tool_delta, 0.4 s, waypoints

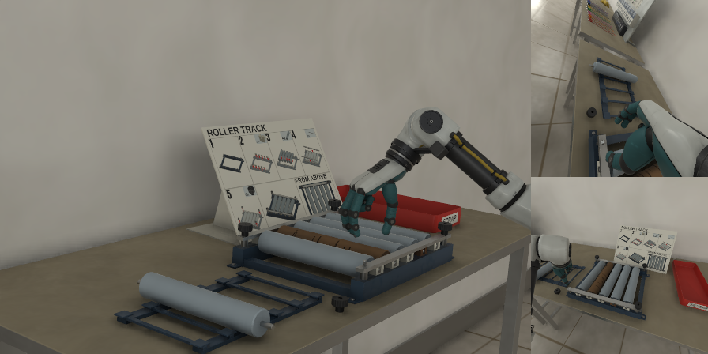R 223 389 1509, 0 100 0, -96 0 -29, 50, tips 15 14 124, 24 79 125, 6 79 125, -10 40 66, -21 39 60. Base. Camera 532, 1 19 98, 100 -5 0

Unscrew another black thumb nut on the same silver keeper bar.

R460446490500500558499t500500500i500501500m500500500r500500500l500499500 B500500500
